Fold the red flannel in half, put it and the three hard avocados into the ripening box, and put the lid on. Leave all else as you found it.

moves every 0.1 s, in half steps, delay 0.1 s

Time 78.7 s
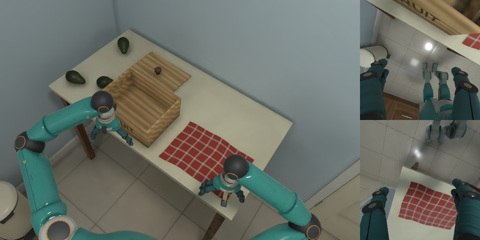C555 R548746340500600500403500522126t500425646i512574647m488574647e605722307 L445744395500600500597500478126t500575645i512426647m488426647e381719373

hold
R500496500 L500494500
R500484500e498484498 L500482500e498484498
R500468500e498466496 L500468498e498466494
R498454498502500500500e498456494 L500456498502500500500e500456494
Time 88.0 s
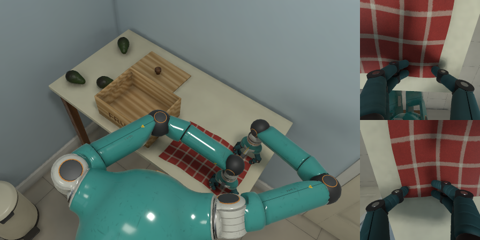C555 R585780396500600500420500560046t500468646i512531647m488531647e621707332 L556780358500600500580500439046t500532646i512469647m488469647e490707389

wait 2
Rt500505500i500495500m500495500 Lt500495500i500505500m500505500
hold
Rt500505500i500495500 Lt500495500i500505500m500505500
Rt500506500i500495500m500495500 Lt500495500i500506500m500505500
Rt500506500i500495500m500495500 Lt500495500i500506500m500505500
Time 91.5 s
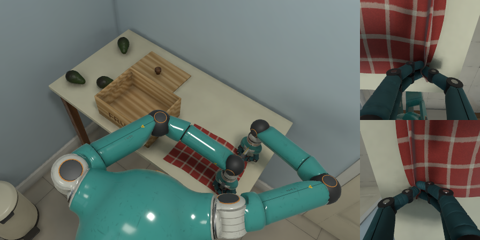C555 R585780396500600500420500560000t500490643i512500646m488503644e621707332 L556780358500600500580500440000t500512644i512500645m488499645e490707389

R500482502t500516492m500491496 L498478498
R500472504 L498468500
R498466504 L496466500
R496462506 L492464503
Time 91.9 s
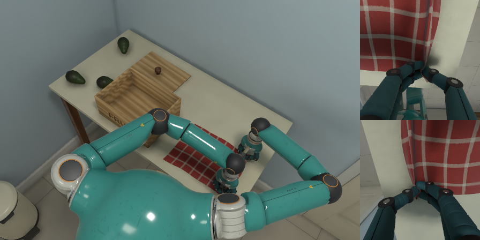C555 R585776396500600500420500560000t500490643i512500646m488503644e621705332 L556775358500600500580500440000t500512644i512500645m488499645e489703390

R491460509 L487460507
R489458511 L485458511
R485456515 L483458511
R481458517 L479458514
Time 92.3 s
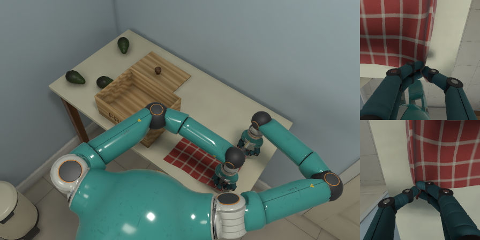C555 R583767398500600500420500560000t500490643i512500646m488503644e621703334 L553766360500600500580500440000t500512644i512500645m488499645e486698394

R476462520 L477462518
R472466524 L474466520
R470468526 L470468522
R466472525 L468472522
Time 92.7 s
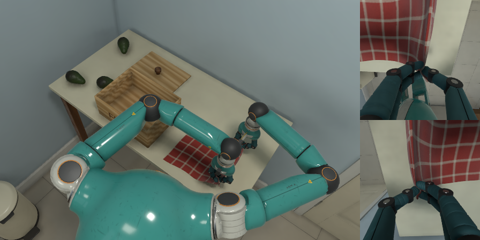C555 R577759402500600500420500560000t500490643i512500646m488503644e618703341 L548758364500600500580500440000t500512644i512500645m488499645e481693399

R466474527 L468478524
R466480529 L464482525
R464486527 L462484525
R464490527 L464488525
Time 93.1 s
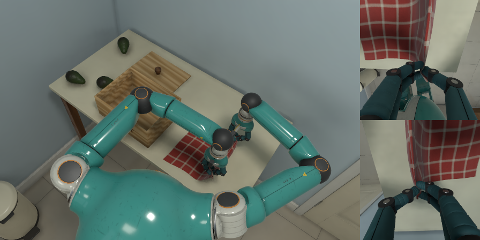C555 R570754408500600499420500560000t500490643i512500646m488503644e614704350 L540753369500600500580500440000t500512644i512500645m488499645e473691405

R466492527 L466494523
R470498526 L470498524
R474502522 L474502522
R485502513 L485502513
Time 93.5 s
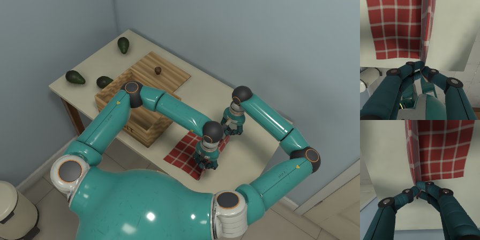C555 R562752414500600499420500560000t500490643i512500646m488503644e609705357 L532752375500600500580500440000t500512644i512500645m488499645e466691409

hold
L500500500
hold
hold
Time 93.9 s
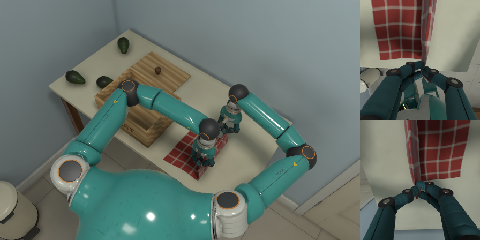C555 R561752414500600500420500560000t500490643i512500646m488503644e609705358 L532752376500600500580500439000t500512644i512500645m488499645e465691409

R500500502
hold
hold
R491502507 L490502505
R481504517 L477504514
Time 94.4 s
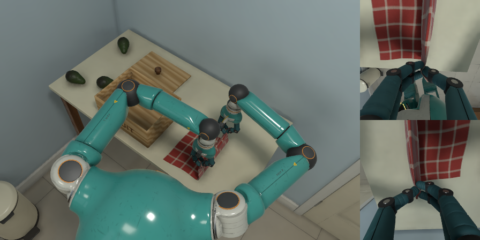C555 R560752415500600500420500560000t500490643i512500646m488503644e608706359 L531752376500600500580500440000t500512644i512500645m488499645e464691410

R472506522 L468506520
R466508525 L466508521
R466512525 L466512523
R466516525 L464516525
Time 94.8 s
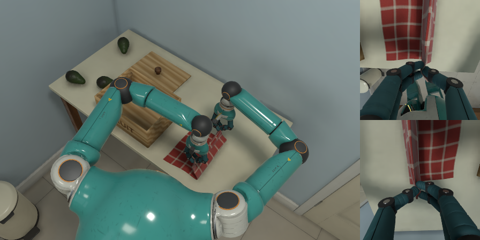C555 R553754420500600499420500560000t500490643i512500646m488503644e603708365 L524754381500600500580500440000t500512644i512500645m488499645e457692413

R464522525e474506528 L464520525
R464524525 L464526525e461508513
R468526524 L466528521
R472530524 L470528520
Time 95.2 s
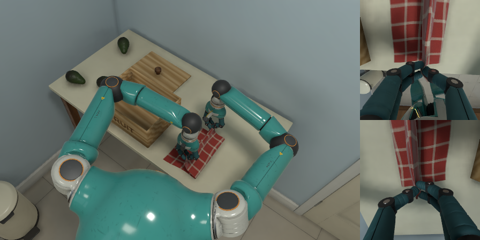C555 R546759425500600499420500560000t500490643i512500646m488503644e597709371 L516759386500600500580500440000t500512644i512500645m488499645e448694416

R474534520 L475532516
R477532516 L479532514
R483532515 L481534513
R485532513 L485532511
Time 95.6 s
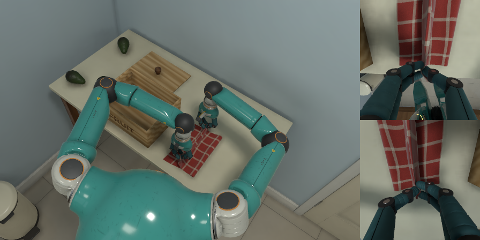C555 R540767429500600499420500560000t500490643i512500646m488503644e592714375 L512766390500600500580500440000t500512644i512500645m488499645e443698417

R487532509 L487532509
R491530507 L489532507
R494528506 L494528504
R496524504 L496524502
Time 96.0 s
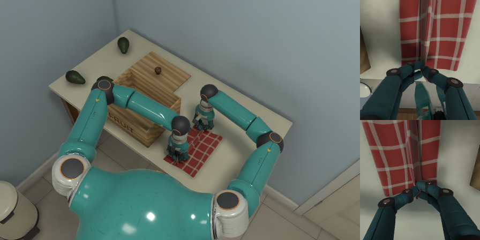C555 R538774431500600499420500560000t500490643i512500646m488503644e589717376 L509773392500600500580500440000t500512644i512500645m488499645e440702418

R498520502 L498520500
R500516500 L498516500
L500510500
hold
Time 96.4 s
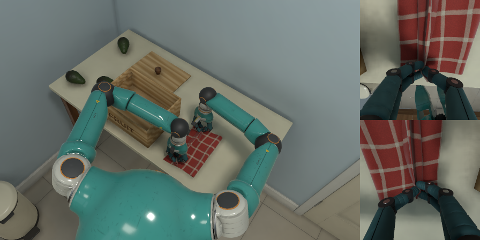C555 R538777431500600499420500560000t500490643i512500646m488503644e589719376 L509776392500600500580500440000t500512644i512500645m488499645e440704418

R500500500
L500500498
R502500500
R506490498 L502492494
R512480495 L509482491
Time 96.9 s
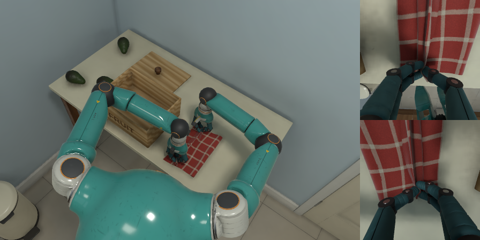C555 R538776430500600499420500560000t500490643i512500646m488503644e589719376 L509776391500600500580500440000t500512644i512500645m488499645e441704418

R521466488 L517470485
R528458480 L526460480
R534452475 L534452475
R538448473 L540450469
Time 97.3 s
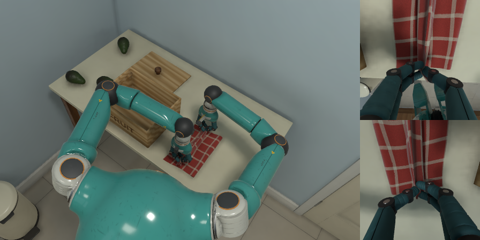C555 R544768426500600500420500560000t500490643i512500646m488503644e595714372 L515768387500600500580500440000t500512644i512500645m488499645e446700417

R542448469 L543450465
R547450467 L543452463
R547456465 L541458465
R545462465 L543464465
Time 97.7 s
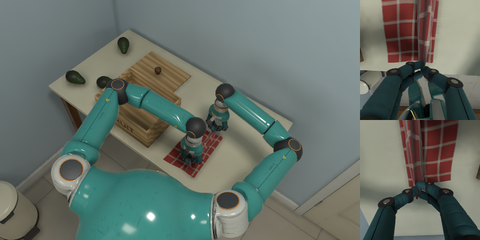C555 R553757419500600500420500560000t500490643i512500646m488503644e603709365 L524757380500600500580500440000t500512644i512500645m488499645e457694413

R545470467 L543472465
R542478471e531476462 L541480467
R536490475 L534490473e538488481
R530498478 L526498478
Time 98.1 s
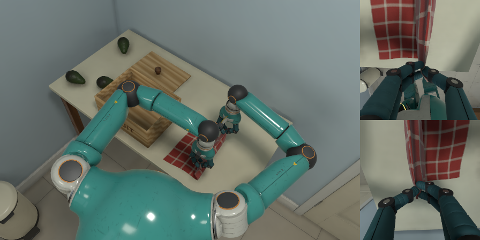C555 R562753413500600500420500560000t500490643i512500646m488503644e610705357 L533753374500600500580500440000t500512644i512500645m488499645e467691408

R519506487 L515506487
R506512498 L506512496
R495518508 L494520506
R485524513 L483526511
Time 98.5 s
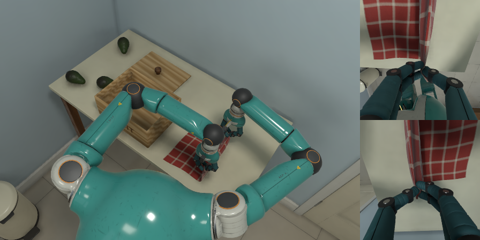C555 R564755412500600500420500560000t500490643i512500646m488503644e611705355 L534755372500600500580500440000t500512644i512500645m488499645e469692408

R479530518 L477532516
R474536522 L472536520
R470540526 L468540524
R468542526 L466542525
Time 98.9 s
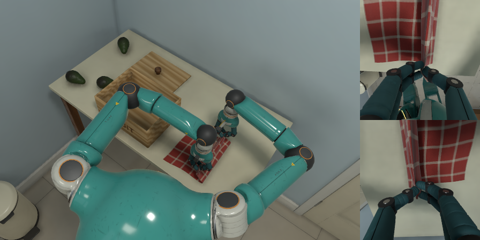C555 R557764417500600499420500560000t500490643i512500646m488503644e607710360 L528764377500600500580500440000t500512644i512500645m488499645e463696411

R468542526 L464542525
R468540526 L464540523
R466534525 L466536523
R468530526 L468532524
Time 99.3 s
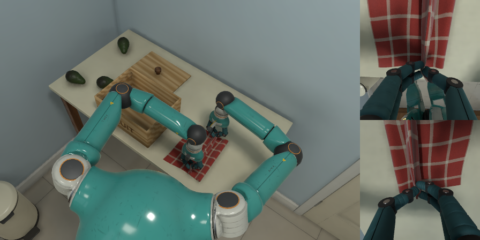C555 R551771421500600499420500560000t500490643i512500646m488503644e601716366 L522771382500600500580500440000t500512644i512500645m488499645e455701414

R472526524 L470528520
R474524520 L473524518
R479520516 L475518514
R481514515 L479514514
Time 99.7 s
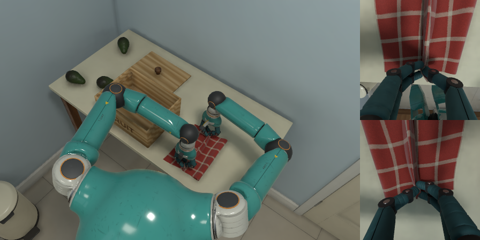C555 R544777426500600499420500560000t500490643i512500646m488503644e596719371 L516776387500600500580500440000t500512644i512500645m488499645e449704416

R487508513 L483510511
R491504509 L487508507
hold
R500500502
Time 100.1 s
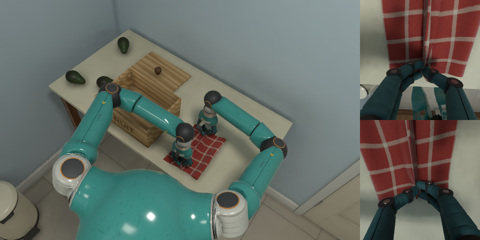C555 R542778427500600499420500560000t500490643i512500646m488503644e593720373 L514777388500600500580500440000t500512644i512500645m488499645e446704417

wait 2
L494502504
R500500502 L490502505
L487500507
R500500502 L489500507
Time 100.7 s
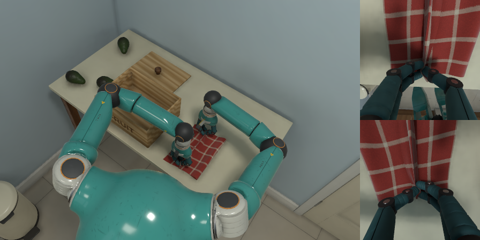C555 R542778428500600500420500560000t500490643i512500646m488503644e593720373 L512777389500600500580500440000t500512644i512500645m488499645e445704417

R500500502
L496502500
hold
hold
Rt500515492 Li500513493
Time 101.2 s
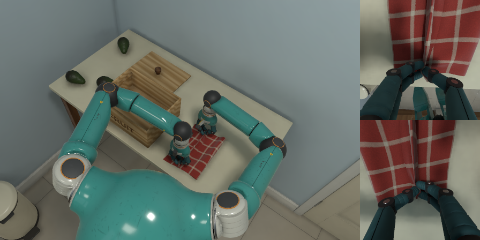C555 R542778428500600500420500560000t500490643i512500646m488503644e593720373 L512777390500600500580500440000t500512644i512500645m488499645e444704417

Rt500506496i500497497m500501499 Lt500493496i500502497m500502497
Rt500487501i500519501m500519502 L498500500t500511501i500481502m500481502
Rt500475502i500529501m500526503 Lt500524502i500471502m500470502
Rt500472503i500535501m500525503 Lt500527503i500472502m500471502
Rt500482501i500524500m500520501 Lt500518501i500477500m500477500
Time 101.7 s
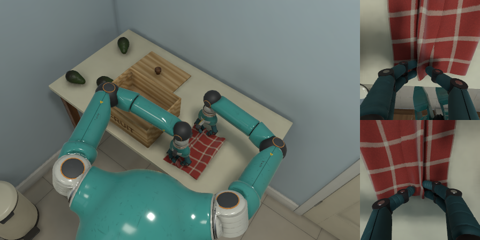C555 R542778428500600500420500560037t500471645i512524647m488524647e593720373 L511777389500600500580500439037t500530646i512477647m488476647e444704417

Ri500512500 Lt500507500m500488500
Rt500498500 Lm500494500
Lm500498500
hold
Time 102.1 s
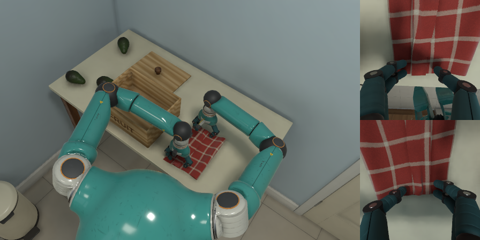C555 R542778428500600500420500560056t500463645i512536647m488536647e593720373 L511777390500600500580500439056t500537646i512464647m488464647e444704417

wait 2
R496498502t500508500i500492500m500492500 L498500504t500491500i500508500m500509500
R492496503t500512500i500488500m500488500 L495500508t500488500i500512500m500512500
R488496503t500512500i500488500m500488500 L493500512t500488500i500512500m500512500
R488498503t500505500i500496500m500496500 L491500511t500495500i500504500m500503500
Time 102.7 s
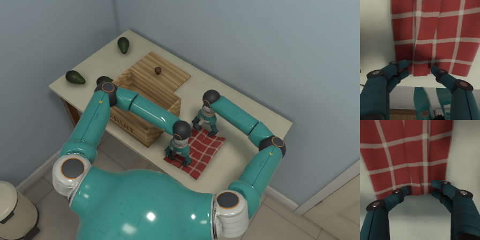C555 R540777428500600500420500560034t500474646i512525647m488525647e592720374 L510777391500600500580500440034t500526646i512475647m488475647e442704418

R492502505t500506498i500495499m500495499 L493504508t500493498i500505499m500505499
R494506506t500503500i500496500m500497500 L498506504t500496500i500503500m500504500
R496508502t500505499i500495499m500496499 L500508502t500494499i500504499m500505499
R498508500t500512496i500491497m500491497 L500510500t500488496i500510497m500510497
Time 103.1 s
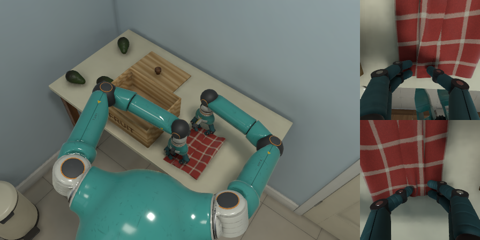C555 R539778429500600500420500560027t500478645i512522646m488522646e590720375 L510778392500600500580500439026t500521645i512478646m488479647e441705418

Rt500501500i500499500m500499500 Lt500499500i500501500m500502500
R500502500t500506498i500494499m500494499 Lt500494498i500505499m500506499
Rt500495503i500503502m500502502 Lt500506503i500498502m500497502
Rt500502500i500499500m500499500
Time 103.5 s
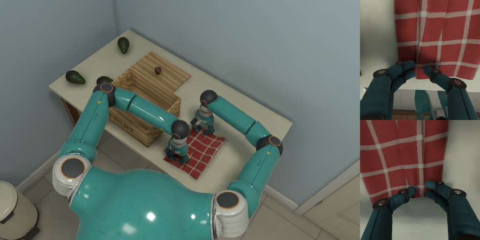C555 R539779429500600500420500560017t500483643i512517645m488518645e590721375 L510779392500600500580500439016t500516644i512482645m488484646e441705418

Rt500496502i500503501m500502501 Lt500505502
R498500502t500497501 L498500502
R496502504 L494502506t500502500m500499500
R491502507 L489502507
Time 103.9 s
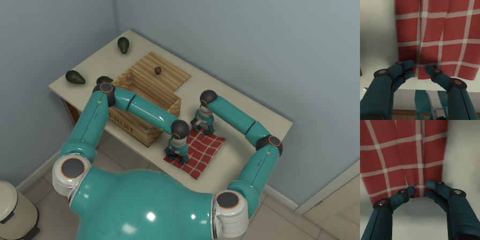C555 R539779429500600500420500560023t500480645i512519646m488519646e590721375 L509779393500600500580500439023t500521646i512480647m488481647e440705418

R487500509 L487500509
R487500509 L487500509
R487500509 L487500509
R487500509 L487502511
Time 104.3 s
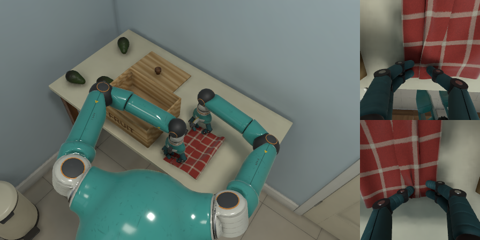C555 R536779431500600500420500560023t500479645i512519646m488519646e587721377 L506779395500600500580500439024t500522646i512480647m488480647e437705418

R487500509 L487502511
R487502509e487492509 L487500509
R489500511 L487500509t500499500
R491498507 L492500505
